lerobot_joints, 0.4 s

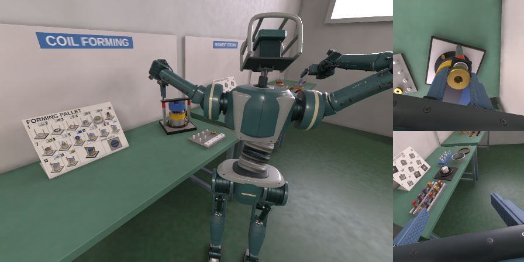R joints 33 138 -4 133 -78 34 48, 402 -321 444, 89 0 -46, 1 -100 0, 110. L joints -5 116 -5 73 -63 88 113, 365 614 267, 1 1 -100, 77 64 1, 36. Torso joints 365. Base. Camera -817 103 599, 88 20 -43, 23 -97 2
{"right_j1.pos": 33.2, "right_j2.pos": 138.0, "right_j3.pos": -4.2, "right_j4.pos": 133.5, "right_j5.pos": -78.5, "right_j6.pos": 33.8, "right_j7.pos": 48.5, "right_grip.pos": 100, "left_j1.pos": -5.0, "left_j2.pos": 116.2, "left_j3.pos": -4.7, "left_j4.pos": 73.3, "left_j5.pos": -62.6, "left_j6.pos": 87.9, "left_j7.pos": 112.7, "left_grip.pos": 33, "t1.pos": 365.5, "forward.pos": 0.0, "left.pos": 0.0, "turn_left.pos": 0.0}

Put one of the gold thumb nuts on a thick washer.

{"right_j1.pos": 33.3, "right_j2.pos": 138.1, "right_j3.pos": -4.1, "right_j4.pos": 133.5, "right_j5.pos": -78.4, "right_j6.pos": 33.8, "right_j7.pos": 48.4, "right_grip.pos": 100, "left_j1.pos": -5.6, "left_j2.pos": 115.7, "left_j3.pos": -4.4, "left_j4.pos": 72.2, "left_j5.pos": -62.6, "left_j6.pos": 88.3, "left_j7.pos": 108.5, "left_grip.pos": 0, "t1.pos": 365.5, "forward.pos": 0.0, "left.pos": 0.0, "turn_left.pos": 0.0}
